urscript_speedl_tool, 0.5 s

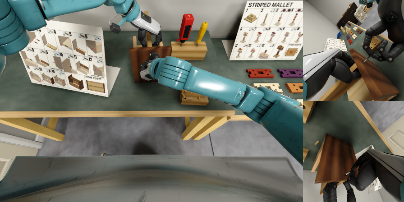R -11 373 387, -11 13 99, -56 81 -16, 0, tips 18 35 107, 19 50 107, 7 44 67. L -6 375 451, -1 100 9, -100 0 -7, 11, tips 16 -32 124, 23 -58 125, 5 -58 125. Base. Head 0 62. Camera 1367, 0 88 47, 100 0 0

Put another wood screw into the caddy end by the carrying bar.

speedl(in_tool([0.001, 0.000, 0.013, 0.00, 0.00, 0.00]), a=5) # right
rq_move(255) # right
set_thumb([0.000, 0.000, 0.000]) # right
set_index([0.000, 0.000, 0.000]) # right
set_middle([0.000, 0.000, 0.000]) # right
speedl(in_tool([0.000, 0.000, 0.000, 0.00, 0.00, 0.00]), a=5) # left
rq_move(255) # left
set_thumb([0.000, 0.000, 0.000]) # left
set_index([0.000, 0.000, 0.000]) # left
set_middle([0.000, 0.000, 0.000]) # left
set_base([0.000, 0.000, 0.000])
set_head([0.00, 0.00])
